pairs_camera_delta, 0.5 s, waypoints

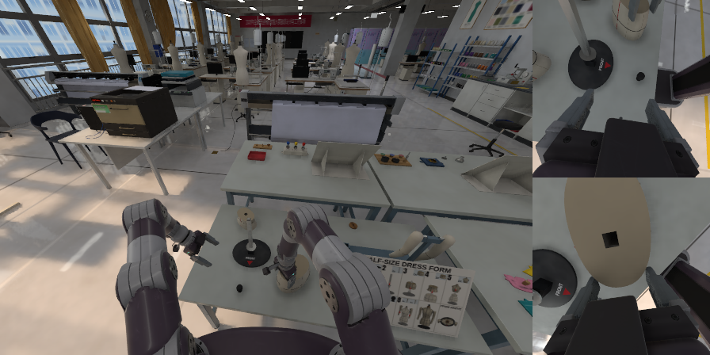R 79 453 816, 0 78 62, 57 51 -64, 84. L -251 350 821, 64 64 42, -9 61 -79, 94. Base. Camera 968, 0 -79 -61

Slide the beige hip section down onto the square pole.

R: position x=+15 y=+19 z=-21 rotation rx=-0.3 ry=-21.6 rz=-17.0 grip=-6 | L: position x=+0 y=+0 z=+0 rotation rx=+0.0 ry=-0.1 rz=+0.1 | base forward=+0 left=+0 turn_left=+0.0
